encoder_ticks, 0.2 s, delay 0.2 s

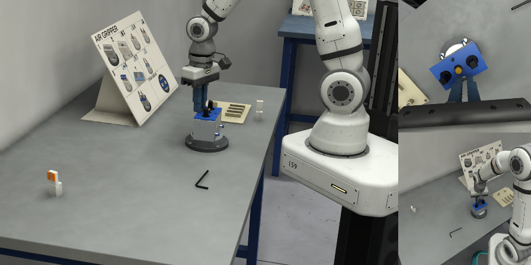R joints 58 14 129 0 37 17, 263 -327 107, -1 0 -100, 97 25 0, 9. Torso joints 506. Base. Camera 1235 954 681, -56 -74 -37, -81 59 4
2709,2210,3516,2045,2470,2247,9,506,0,0,2048

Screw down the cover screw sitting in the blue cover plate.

2712,2210,3517,2047,2466,2458,24,506,0,0,2048
